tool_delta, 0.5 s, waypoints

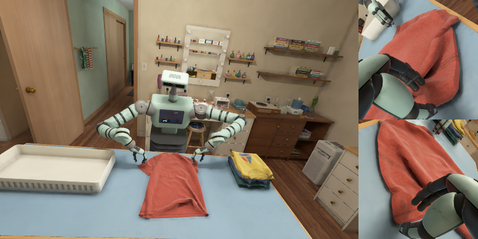R -173 667 808, 0 100 0, 100 0 -5, 30, tips 13 18 105, 18 61 105, 3 61 105. L 199 665 865, 0 100 0, 98 0 19, 31, tips 13 -17 104, 18 -61 106, 4 -61 105. Base. Camera 1514, 5 41 91, 99 -11 0

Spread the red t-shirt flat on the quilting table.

R497503527500500500499t500500500i500501500m500500500 L499497528500500500501t500500500i500500500m500499500 B500500500
